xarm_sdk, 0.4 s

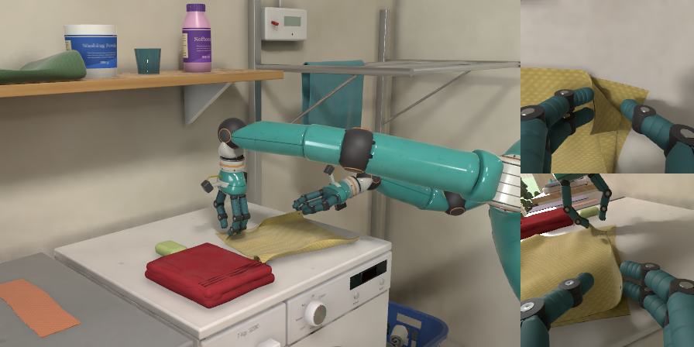R 565 306 884, 26 93 -26, 94 -30 -14, 26, tips 0 -22 145, 12 21 146, -12 21 146. L 604 536 885, 10 -2 -99, 99 -13 11, 26, tips 0 22 145, 12 -21 146, -12 -21 146. Camera -362 1394 1317, 69 -69 -23, -71 -71 0
right.set_servo_cartesian([565.1, 305.7, 884.2, -152.4, -72.9, 45.7])
right.set_gripper_position(176)
right.move_thumb(0.0, -22.2, 145.3)
right.move_index(11.5, 21.0, 146.1)
right.move_middle(-11.5, 21.1, 146.2)
left.set_servo_cartesian([604.2, 535.9, 885.4, 173.9, 0.4, 82.4])
left.set_gripper_position(178)
left.move_thumb(0.0, 22.4, 145.4)
left.move_index(11.5, -21.2, 146.2)
left.move_middle(-11.5, -21.0, 146.4)

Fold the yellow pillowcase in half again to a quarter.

right.set_servo_cartesian([557.7, 264.0, 898.8, -152.2, -72.9, 45.5])
right.set_gripper_position(288)
right.move_thumb(0.0, -30.7, 145.3)
right.move_index(11.5, 29.2, 146.1)
right.move_middle(-11.5, 29.2, 146.2)
left.set_servo_cartesian([602.2, 534.0, 924.8, 169.0, 0.7, 82.0])
left.set_gripper_position(282)
left.move_thumb(0.0, 30.3, 145.3)
left.move_index(11.5, -28.5, 146.2)
left.move_middle(-11.5, -28.4, 146.3)
